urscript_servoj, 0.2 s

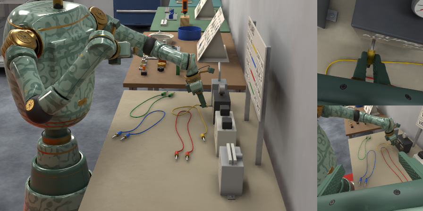R joints 59 36 -18 106 -100 111 -80, 429 -127 390, -14 90 -40, 97 21 13, 110. L joints 51 49 -52 94 73 -96 87, 550 355 55, 33 15 -93, 39 -92 -1, 14. Torso joints 341. Base. Camera 1245 -1532 851, -41 83 -37, 90 44 0
servoj([1.0270, 0.6243, -0.3164, 1.8437, -1.7389, 1.9301, -1.3941]) # right
rq_move(0) # right
servoj([0.8824, 0.8635, -0.9087, 1.6320, 1.2747, -1.6782, 1.5243]) # left
rq_move(224) # left
set_torso([0.341])
set_base([0.000, 0.000, 0.0000])

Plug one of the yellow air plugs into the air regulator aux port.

servoj([1.0288, 0.6230, -0.3193, 1.8390, -1.7401, 1.9304, -1.3965]) # right
servoj([0.9018, 0.8383, -0.9047, 1.5692, 1.2709, -1.6619, 1.4781]) # left
rq_move(255) # left
set_base([0.000, 0.000, -0.0001])
